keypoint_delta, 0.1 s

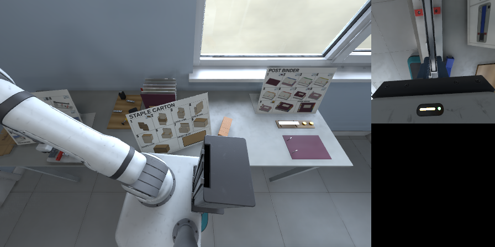R -612 675 274, 0 100 0, 2 0 100, 16. Base. Head -85 58. Camera 793, 0 85 53, 100 0 0

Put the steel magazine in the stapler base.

R500524497500501516499501484 B500500500
